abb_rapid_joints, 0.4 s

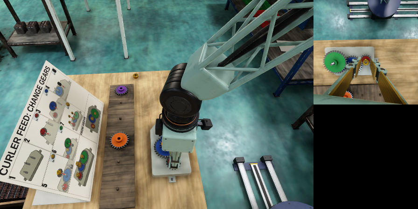R joints 22 42 105 0 33 167, 735 -285 76, 0 0 -100, 15 99 0, 37. Torso joints 155. Base. Camera 808 -12 719, -3 -62 -78, -100 6 -1
MoveAbsJ [22.1,42.1,105.1,0.2,33.0,166.6], vmax, fine, tool0;
g_MoveTo 37.2;
Set_torso [155.0];
Set_base [0.0,0.0,0.0];

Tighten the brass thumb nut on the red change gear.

MoveAbsJ [22.0,42.2,105.1,0.2,32.9,166.6], vmax, fine, tool0;
